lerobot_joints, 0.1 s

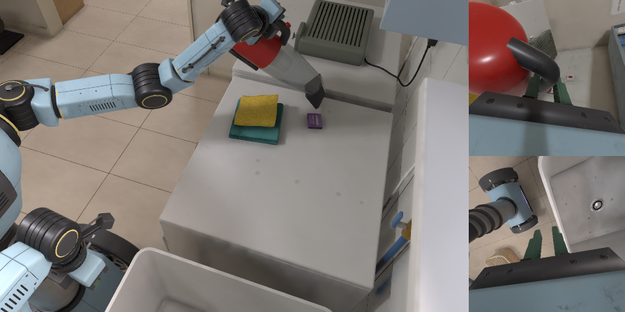R joints 110 24 -94 109 -71 88 2, 368 -50 113, -1 0 -100, 99 -14 -1, 22. L joints 82 35 -14 56 -27 -94 -78, 545 664 311, 18 87 -46, 54 31 79, 25. Torso joints 171. Camera 724 -198 858, -19 58 -79, 94 33 1
{"right_j1.pos": 109.8, "right_j2.pos": 24.2, "right_j3.pos": -94.0, "right_j4.pos": 108.9, "right_j5.pos": -71.3, "right_j6.pos": 88.2, "right_j7.pos": 2.0, "right_grip.pos": 20, "left_j1.pos": 82.2, "left_j2.pos": 35.0, "left_j3.pos": -13.9, "left_j4.pos": 55.9, "left_j5.pos": -27.0, "left_j6.pos": -94.1, "left_j7.pos": -78.4, "left_grip.pos": 23, "t1.pos": 171.3}

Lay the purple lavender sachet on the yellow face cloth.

{"right_j1.pos": 109.8, "right_j2.pos": 24.3, "right_j3.pos": -94.0, "right_j4.pos": 109.2, "right_j5.pos": -71.3, "right_j6.pos": 88.2, "right_j7.pos": 2.0, "right_grip.pos": 20, "left_j1.pos": 80.9, "left_j2.pos": 35.3, "left_j3.pos": -13.6, "left_j4.pos": 58.1, "left_j5.pos": -26.9, "left_j6.pos": -94.8, "left_j7.pos": -78.3, "left_grip.pos": 0, "t1.pos": 171.5}
